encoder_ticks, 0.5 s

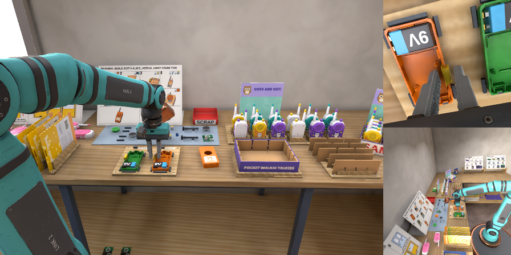R joints -39 -13 126 0 69 -16, 393 271 30, -3 -2 -100, -83 56 1, 20. Base. Camera 97 -479 523, 47 77 -43, 85 -53 -2
1601,1903,3478,2046,2835,1862,20,0,0,2048

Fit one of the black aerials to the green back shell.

1601,1900,3456,2047,2860,1873,16,0,0,2048
